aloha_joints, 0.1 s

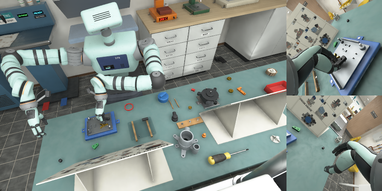R joints 117 95 -95 111 -111 65 -159, 559 -316 139, 0 0 -100, 99 13 0, 48, tips 13 9 104, 18 69 105, 4 70 105. L joints 101 27 -73 109 90 -116 133, 478 -71 50, 3 1 -100, -99 12 -3, 6, tips 12 -29 104, 17 -48 105, 4 -48 105. Torso joints 154. Base. Camera 973 164 738, -67 0 -74, 9 99 -8
[1.770, 0.477, -1.269, 1.907, 1.571, -2.029, 2.323, 0.08, 0.012, -0.029, 0.104, 0.017, -0.048, 0.105, 0.004, -0.048, 0.105, 2.035, 1.651, -1.658, 1.936, -1.935, 1.126, -2.779, 0.59, 0.013, 0.009, 0.104, 0.018, 0.069, 0.105, 0.004, 0.070, 0.105, 0.154, 0.000, 0.000, 0.000]

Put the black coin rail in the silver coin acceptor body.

[1.767, 0.476, -1.272, 1.907, 1.566, -2.027, 2.323, 0.00, 0.015, -0.048, 0.096, 0.017, -0.035, 0.100, 0.004, -0.040, 0.101, 2.035, 1.651, -1.658, 1.936, -1.935, 1.126, -2.779, 0.59, 0.013, 0.009, 0.104, 0.018, 0.069, 0.105, 0.004, 0.070, 0.105, 0.154, 0.000, 0.000, 0.000]
